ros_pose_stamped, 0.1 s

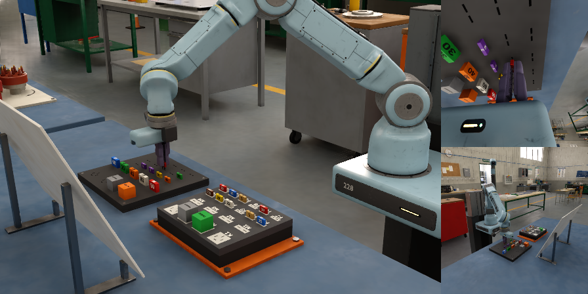R 566 -300 42, 0 0 -100, -100 -1 0, 4. Base. Camera 1204 792 537, -56 -75 -35, -80 60 -2
pose: {position: {x: 0.5665, y: -0.3005, z: 0.0419}, orientation: {x: -0.710, y: 0.704, z: -0.001, w: 0.000}}
gripper: {position: 0.0039}
base: {forward: 0.0000, left: 0.0000, turn_left: 0.000}

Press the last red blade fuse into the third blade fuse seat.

pose: {position: {x: 0.5686, y: -0.2815, z: 0.0644}, orientation: {x: -0.710, y: 0.704, z: -0.001, w: 0.000}}
gripper: {position: 0.0000}
base: {forward: 0.0000, left: 0.0002, turn_left: 0.000}
